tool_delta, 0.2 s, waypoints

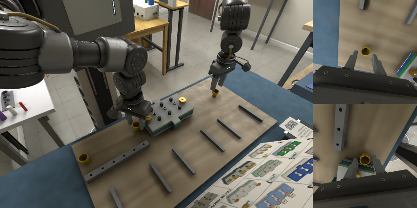R -79 506 399, 0 100 0, -91 0 42, 42. L 269 482 595, 0 100 1, -81 0 -59, 42. Camera 554, 0 71 71, 100 1 0

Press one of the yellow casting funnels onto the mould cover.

R499500502500500500460 L500500500500500501500
